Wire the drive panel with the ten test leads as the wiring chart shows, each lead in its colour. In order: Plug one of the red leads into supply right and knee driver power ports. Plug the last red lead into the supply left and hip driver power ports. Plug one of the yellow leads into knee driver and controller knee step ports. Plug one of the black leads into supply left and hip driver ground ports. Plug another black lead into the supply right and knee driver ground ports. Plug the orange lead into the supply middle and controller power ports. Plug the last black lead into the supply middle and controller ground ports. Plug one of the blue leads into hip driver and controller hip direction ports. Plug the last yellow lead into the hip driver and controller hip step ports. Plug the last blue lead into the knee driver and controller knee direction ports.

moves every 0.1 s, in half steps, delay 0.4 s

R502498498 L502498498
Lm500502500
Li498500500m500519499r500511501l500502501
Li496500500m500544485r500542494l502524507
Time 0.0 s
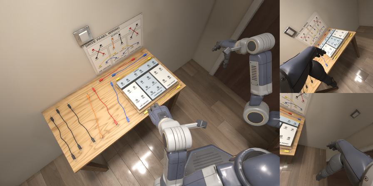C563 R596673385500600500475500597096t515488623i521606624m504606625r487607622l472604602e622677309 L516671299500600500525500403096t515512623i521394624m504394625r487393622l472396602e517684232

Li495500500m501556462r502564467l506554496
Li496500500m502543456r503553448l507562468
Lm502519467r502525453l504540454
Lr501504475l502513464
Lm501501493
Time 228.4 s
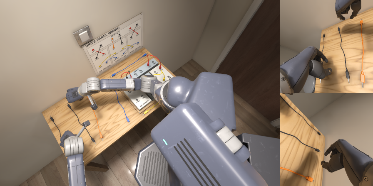C563 R393721348471589534410486460010t515529624i515565626m507544574r490540566l478539559e505701363 L406721289507600501589494454011t515471625i515435625m507456574r490460566l479461560e440678200

R418528447533488510500 L497498495
R424528450531488510500
R432524457529488509500
R451516469521492508500
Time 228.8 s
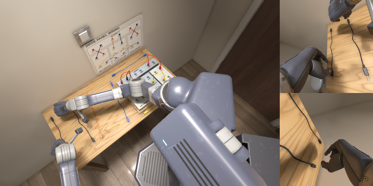C563 R377726337461578549415490448010t515529624i515565626m507544574r490540566l478539559e490698356 L398722280504600494590494456011t515471625i515435625m507456574r490460566l479461560e440676195

R471510483511494506500
R489504496506498503500
R500500502
hold
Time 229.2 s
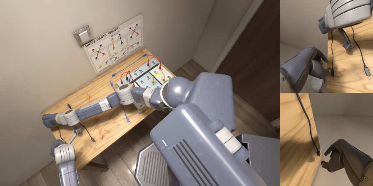C563 R358733325450561562421499438010t515529624i515565626m507544574r490540566l478539559e475693343 L397722279504600494590494456011t515471625i515435625m507456574r490460566l479461560e440676194

hold
R502498500
hold
L502500500
R504498503
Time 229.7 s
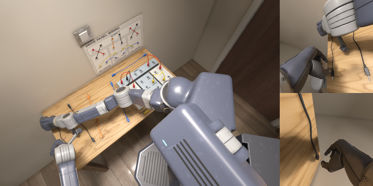C563 R355733324449557564422500437010t515529624i515565626m507544574r490540566l478539559e472692339 L397722279504600494590494456011t515471625i515435625m507456574r490460566l479461560e441676194

L504498503
hold
L502498500
hold
R502502498
R502510498
R500518500498502500500
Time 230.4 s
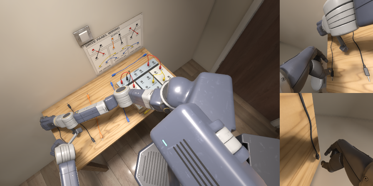C563 R355733324449557564422500437010t515529624i515565626m507544574r490540566l478539559e472692339 L397722280504600494590494456011t515471625i515435625m507456574r490460566l479461560e440676195

R500526500
R502526500t500504501i501493500
R502520500
R502512498t500504500i501493499
Rt499506500i500493500
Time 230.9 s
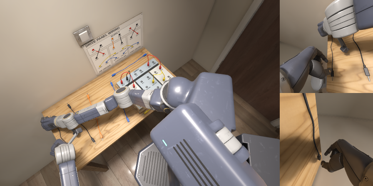C563 R355736324449558564422500438010t515529624i515565626m507544574r490540566l478539559e472693338 L397722280504600494590494456011t515471625i515435625m507456574r490460566l479461560e440676195

R504504501t500506500
Rt500503500
Rt501507498i501493497m500500499
Rt502513495i503486494m500500497r500500497l501501498
